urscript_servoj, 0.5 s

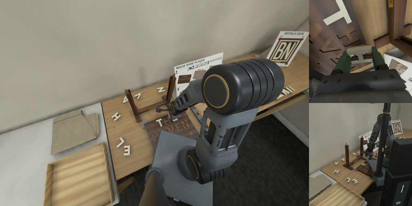R joints -31 18 145 -3 5 -83, 317 154 839, 17 10 -98, 87 45 20, 55. Torso joints 486. Base. Head 17 60. Camera 4 185 1497, 48 14 -87, 28 -96 0
servoj([-0.5439, 0.3222, 2.5339, -0.0563, 0.0880, -1.4476])
rq_move(106)
set_torso([0.486])
set_base([0.000, 0.000, 0.0000])
set_head([0.2881, 1.0477])

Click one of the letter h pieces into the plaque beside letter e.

servoj([-0.6421, 0.4887, 2.4373, -0.0014, 0.2141, -1.6088])
rq_move(132)
